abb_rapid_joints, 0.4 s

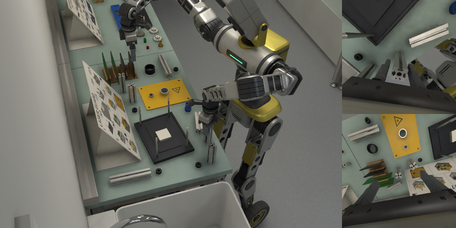R joints -4 117 6 106 -63 83 -140, 360 -420 257, 0 0 -100, 40 92 0, 110. L joints 120 10 -131 126 -82 46 32, 286 49 82, 0 0 -100, -94 -33 0, 46. Torso joints 479. Base. Camera 1186 955 1475, -42 -55 -72, -79 61 0
T_ROB_R: MoveAbsJ [-4.4,117.5,5.6,105.8,-63.2,83.5,-139.6], vmax, fine, tool0;
T_ROB_R: g_MoveTo 110.0;
T_ROB_L: MoveAbsJ [119.6,9.8,-130.5,126.4,-82.0,46.2,31.9], vmax, fine, tool0;
T_ROB_L: g_MoveTo 46.2;
Set_torso [479.4];
Set_base [0.0,0.0,0.0];

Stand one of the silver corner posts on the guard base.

T_ROB_L: MoveAbsJ [119.6,9.7,-130.5,126.4,-82.1,46.2,32.1], vmax, fine, tool0;
T_ROB_L: g_MoveTo 0.8;
